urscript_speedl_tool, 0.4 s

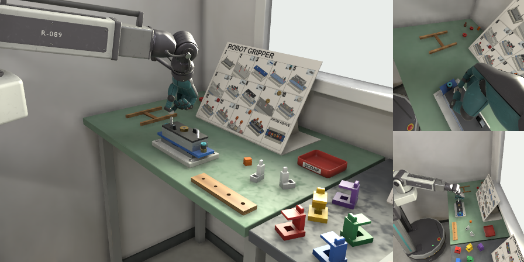R -77 424 1178, -35 92 -20, 36 33 87, 0, tips 18 34 104, 19 60 105, 7 33 76, -8 30 69, -17 31 61. Base. Camera 529, 0 38 93, 100 0 0

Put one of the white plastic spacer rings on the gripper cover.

speedl(in_tool([-0.002, 0.004, 0.012, 0.00, 0.00, 0.00]), a=5)
rq_move(255)
set_thumb([0.000, 0.000, 0.000])
set_index([0.000, 0.000, 0.000])
set_middle([0.000, 0.000, 0.000])
set_ring([-0.002, 0.000, 0.004])
set_little([0.000, 0.000, 0.000])
set_base([0.000, 0.000, 0.000])
